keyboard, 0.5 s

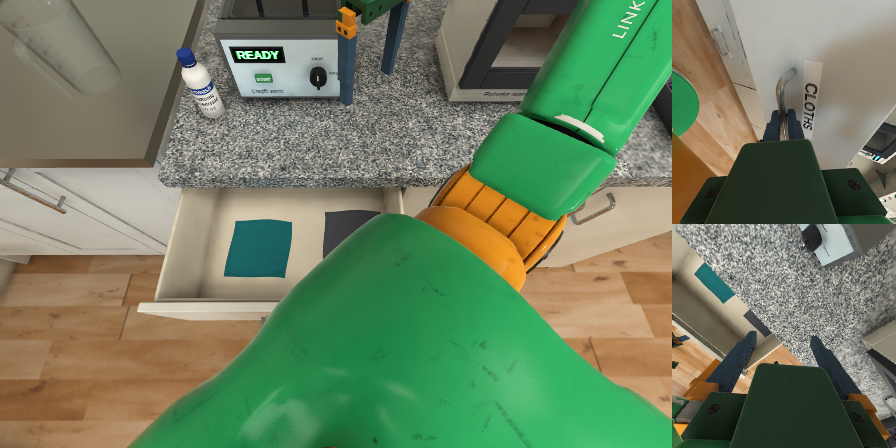R 47 283 355, 0 100 -1, 70 0 71, 80. L -92 591 18, 33 53 78, 0 -82 57, 10. Camera 1348, 0 92 40, 100 0 0

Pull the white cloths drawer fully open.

R> s1 L> r1 s112 l1 x10
